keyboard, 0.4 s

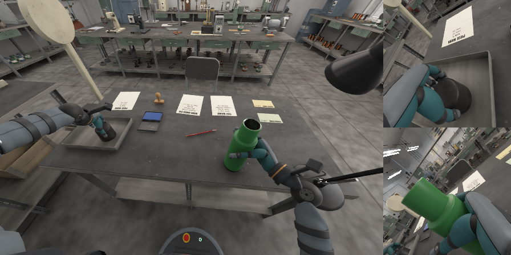R 153 364 266, -93 8 36, 36 0 93, 96, tips 15 -14 122, 21 106 124, 4 106 125, -13 107 122, -27 103 103. L -427 467 415, 0 100 0, 48 0 -88, 65, tips 15 -8 125, 21 -87 125, 4 -87 125, -12 -80 122, -28 -83 109. Camera 520, 0 74 68, 100 0 0

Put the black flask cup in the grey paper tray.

R> d12 r1 s4 little -1 1 -1 L> r1 s1 x12 thumb -2 46 11 index 1 -29 4 middle -1 -17 3 ring -1 -4 0 little 0 -1 0
